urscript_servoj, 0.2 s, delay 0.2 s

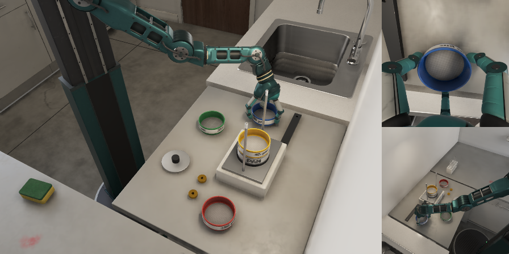R joints -51 44 40 -35 -62 -118, 478 404 34, 0 0 -100, -100 0 0, 96, tips 0 -59 153, 48 28 153, -48 28 153. Torso joints 812. Base. Camera 1045 -403 932, -56 43 -71, 66 75 -7
servoj([-0.8895, 0.7679, 0.7061, -0.6054, -1.0743, -2.0622])
rq_move(89)
set_thumb([0.000, -0.059, 0.153])
set_index([0.048, 0.028, 0.153])
set_middle([-0.048, 0.028, 0.153])
set_torso([0.812])
set_base([0.000, 0.000, 0.0000])

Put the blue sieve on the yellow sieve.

servoj([-0.8410, 0.6010, 1.2339, -0.5404, -1.3844, -2.2725])
rq_move(115)
set_thumb([0.000, -0.050, 0.153])
set_index([0.034, 0.020, 0.152])
set_middle([-0.034, 0.019, 0.152])
